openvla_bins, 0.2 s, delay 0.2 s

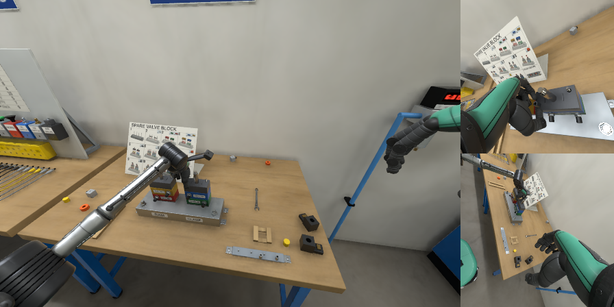R 300 35 244, -1 86 51, -60 -42 69, 62, tips 15 8 124, 21 85 125, 4 85 125, -13 85 122, -28 88 109. L -174 119 644, 0 86 51, 27 49 -83, 12, tips 18 -28 107, 18 -66 108, 6 -44 74, -10 -40 65, -21 -39 59. Base. Camera 600, 1 -85 -52

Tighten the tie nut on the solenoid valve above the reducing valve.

128 128 128 128 128 128 165 128 128 128 128 128 128 128 128 128 128 128 128 128 128 128 128 128 128 128 128 128 6 128 128 128 128 131 128 128 128 128 128 128 128 128 128 128 128 128 128
